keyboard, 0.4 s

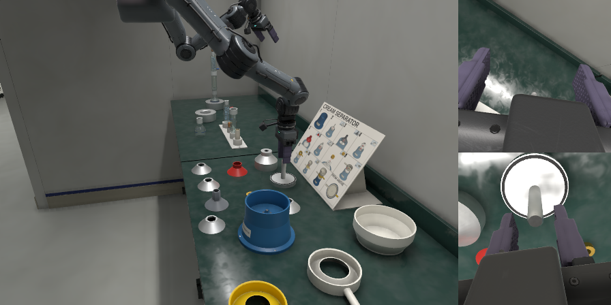R 207 535 1135, 0 100 0, 20 0 -98, 42. L 197 141 1705, 54 75 37, 58 -2 -81, 94. Base. Camera 642, -1 41 91, 100 2 0

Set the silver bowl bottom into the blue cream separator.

R> f25
